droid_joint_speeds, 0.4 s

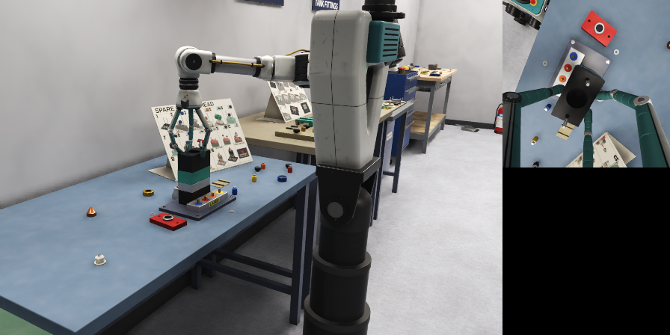R joints 71 48 -72 96 77 -95 47, 612 -286 175, 0 0 -100, 100 -2 0, 49, tips 0 -50 199, 20 12 198, -14 13 198. Torso joints 423. Base. Camera -237 823 548, 47 -84 -29, -87 -49 3

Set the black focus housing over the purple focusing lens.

[0.00, 0.00, 0.00, -0.01, 0.00, 0.00, -0.01, 0.68, 0.000, -0.086, 0.013, 0.010, 0.047, 0.008, -0.016, 0.061, 0.013, 0.000, 0.000, 0.000, 0.000]
